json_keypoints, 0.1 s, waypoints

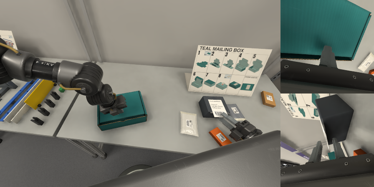R 294 -515 77, 96 22 -17, -17 -4 -99, 30. L 443 4 113, 16 -26 -95, -2 -96 26, 0. Head -14 52. Camera 124 -19 650, 60 -15 -79, -24 -97 0
{"right": {"points": [178.9, -541.2, 97.7, 298.3, -513.6, 101.7, 289.9, -515.5, 52.6]}, "left": {"points": [423.8, 35.3, 226.9, 443.3, -6.0, 115.5, 443.7, 13.3, 110.2]}, "head": [-0.246, 0.909]}

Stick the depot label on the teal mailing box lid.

{"right": {"points": [181.7, -542.5, 98.2, 298.6, -515.6, 87.1, 295.2, -516.4, 67.5]}, "left": {"points": [422.1, 36.2, 227.3, 442.2, -5.7, 116.2, 442.6, 13.6, 110.8]}, "head": [-0.261, 0.905]}
